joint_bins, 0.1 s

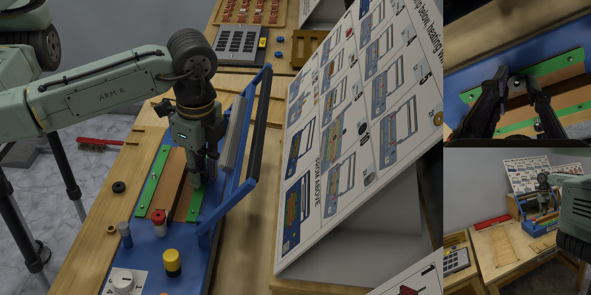R joints 81 97 -78 105 100 -100 49, 647 -228 87, -1 0 -100, -40 -91 0, 25. Torso joints 598. Base. Camera 793 -822 660, -13 76 -64, 99 14 -4

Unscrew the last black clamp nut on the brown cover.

127 125 130 128 126 125 99 0 128 128 128 128
